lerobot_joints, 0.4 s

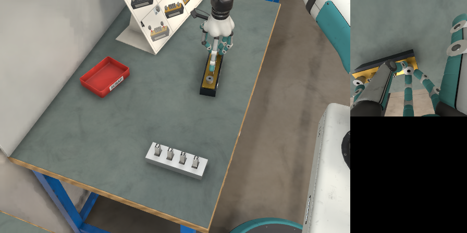R joints 49 70 61 0 49 105, 504 -512 925, 0 -1 -100, -90 -44 0, 22, tips 0 -18 149, 113 -36 129, 12 16 148, -12 15 148, -113 -37 129. Torso joints 863. Base. Camera 305 443 1783, 21 -57 -80, -94 -35 0
{"j1.pos": 49.0, "j2.pos": 70.1, "j3.pos": 61.0, "j4.pos": -0.4, "j5.pos": 48.7, "j6.pos": 105.1, "grip.pos": 14, "thumb_x.pos": 0.0, "thumb_y.pos": -17.6, "thumb_z.pos": 148.6, "index_x.pos": 113.0, "index_y.pos": -36.3, "index_z.pos": 128.7, "middle_x.pos": 11.6, "middle_y.pos": 16.4, "middle_z.pos": 147.8, "ring_x.pos": -11.8, "ring_y.pos": 15.2, "ring_z.pos": 148.5, "little_x.pos": -112.8, "little_y.pos": -36.6, "little_z.pos": 128.9, "t1.pos": 862.7, "forward.pos": 0.0, "left.pos": 0.0, "turn_left.pos": 0.0}

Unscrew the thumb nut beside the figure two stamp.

{"j1.pos": 49.1, "j2.pos": 69.8, "j3.pos": 61.5, "j4.pos": -0.1, "j5.pos": 48.3, "j6.pos": 55.9, "grip.pos": 4, "thumb_x.pos": 0.0, "thumb_y.pos": -14.3, "thumb_z.pos": 147.3, "index_x.pos": 113.2, "index_y.pos": -36.9, "index_z.pos": 128.3, "middle_x.pos": 11.1, "middle_y.pos": 15.2, "middle_z.pos": 146.5, "ring_x.pos": -9.6, "ring_y.pos": 13.9, "ring_z.pos": 147.6, "little_x.pos": -112.9, "little_y.pos": -36.6, "little_z.pos": 128.8, "t1.pos": 862.7, "forward.pos": 0.0, "left.pos": 0.0, "turn_left.pos": 0.0}
